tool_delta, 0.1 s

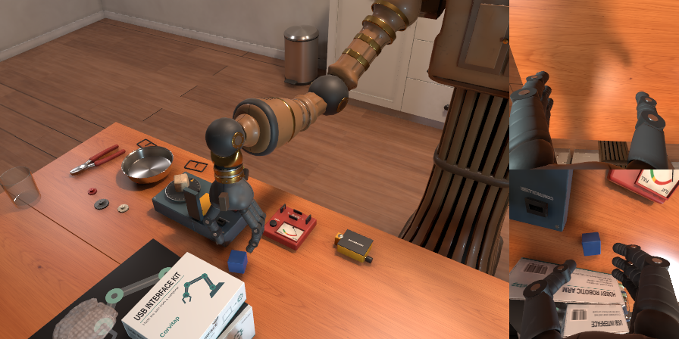R -85 695 612, 1 96 -27, 98 -7 -20, 55, tips 0 -37 145, 23 36 147, 0 36 147, -23 35 147. L 405 701 282, 0 100 0, -82 0 57, 126, tips 0 76 145, 23 -74 147, 0 -74 147, -23 -74 147. Camera 783, -4 64 77, 100 6 0

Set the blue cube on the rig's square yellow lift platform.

R500500511500500501501t500500500i500500500m500500500r500500500 L500500500
